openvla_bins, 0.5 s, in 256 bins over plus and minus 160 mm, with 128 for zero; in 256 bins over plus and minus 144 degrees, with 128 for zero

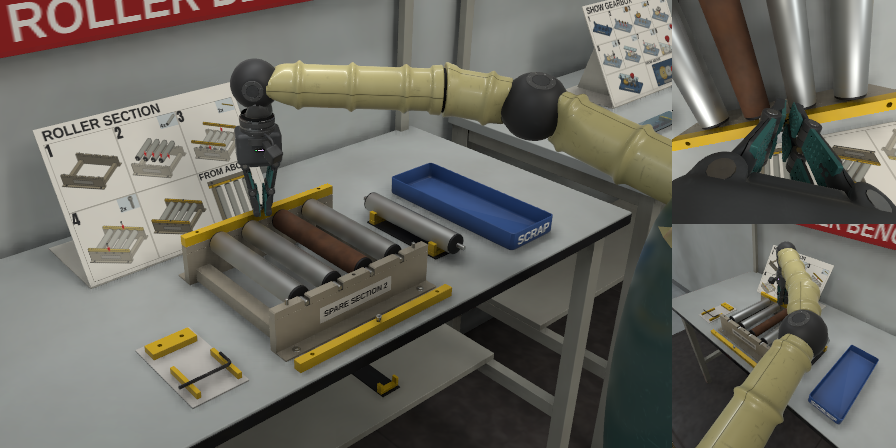R -140 -41 1490, 0 88 47, -98 9 -16, 8. Camera 783, -1 -88 -47

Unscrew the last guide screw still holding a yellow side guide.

135 125 133 128 85 105 0
